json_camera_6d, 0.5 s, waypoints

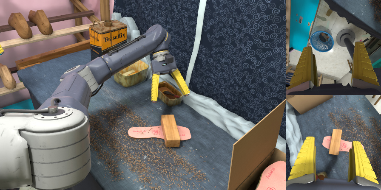R 105 13 975, 21 97 -8, -98 21 -6, 100. L -527 -137 834, -5 81 58, 95 22 -22, 110. Camera 732, 5 -81 -58
{"right": {"position": [0.105, 0.013, 0.975], "rotation": [0.045, -0.087, -0.995, -0.976, 0.207, -0.062], "gripper": 0.100}, "left": {"position": [-0.527, -0.137, 0.834], "rotation": [0.312, -0.542, 0.780, 0.949, 0.224, -0.224], "gripper": 0.110}}

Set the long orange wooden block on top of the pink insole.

{"done": true}
